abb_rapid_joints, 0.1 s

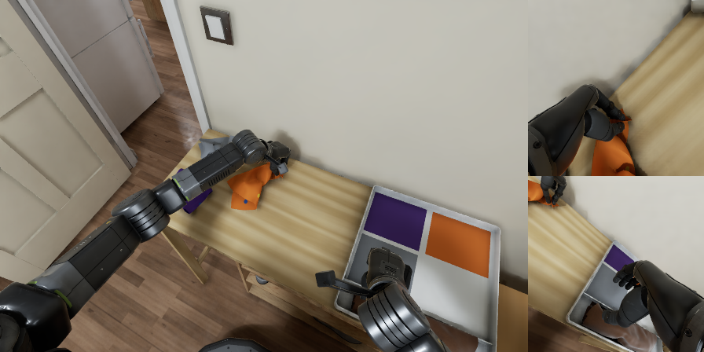R joints 55 55 -53 130 42 -87 59, 435 -207 973, 5 0 -100, 100 4 5, 58, tips 15 10 124, 21 83 125, 4 83 126, -12 83 121, -27 86 109. L joints 64 14 -53 50 42 -56 14, 688 132 857, 0 0 -100, -97 24 0, 0, tips 14 -35 125, 23 -47 125, 6 -52 125, -10 -41 61, -21 -40 55. Torso joints 312. Base. Camera 182 -123 1613, 50 31 -81, 47 -88 -5
T_ROB_R: MoveAbsJ [54.6,55.1,-52.9,130.0,42.2,-87.5,59.3], vmax, fine, tool0;
T_ROB_R: g_MoveTo 57.8;
T_ROB_R: Set_thumb [15.3,10.3,124.4];
T_ROB_R: Set_index [21.4,83.0,125.3];
T_ROB_R: Set_middle [3.6,83.2,125.7];
T_ROB_R: Set_ring [-12.3,83.2,121.4];
T_ROB_R: Set_little [-27.3,85.9,109.4];
T_ROB_L: MoveAbsJ [63.7,14.4,-52.9,49.8,42.4,-56.1,13.9], vmax, fine, tool0;
T_ROB_L: g_MoveTo 0.0;
T_ROB_L: Set_thumb [14.3,-34.7,124.6];
T_ROB_L: Set_index [23.1,-47.2,124.6];
T_ROB_L: Set_middle [6.1,-52.2,125.4];
T_ROB_L: Set_ring [-9.8,-40.6,60.8];
T_ROB_L: Set_little [-20.9,-40.0,55.0];
Set_torso [311.6];
Set_base [0.0,0.0,0.0];

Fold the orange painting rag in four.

T_ROB_R: MoveAbsJ [54.6,55.2,-52.9,130.0,42.2,-87.5,59.3], vmax, fine, tool0;
T_ROB_R: g_MoveTo 57.6;
T_ROB_R: Set_thumb [15.4,10.1,123.8];
T_ROB_R: Set_index [21.3,83.6,125.3];
T_ROB_R: Set_middle [3.6,83.3,125.6];
T_ROB_R: Set_ring [-12.8,83.9,121.4];
T_ROB_R: Set_little [-27.2,85.9,109.4];
T_ROB_L: MoveAbsJ [64.0,14.9,-52.7,51.9,42.1,-57.9,14.9], vmax, fine, tool0;
T_ROB_L: Set_thumb [16.4,-52.3,118.6];
T_ROB_L: Set_index [21.3,-42.1,122.5];
T_ROB_L: Set_middle [5.5,-45.5,122.3];
T_ROB_L: Set_ring [-9.8,-40.6,58.5];
T_ROB_L: Set_little [-20.9,-40.0,53.4];
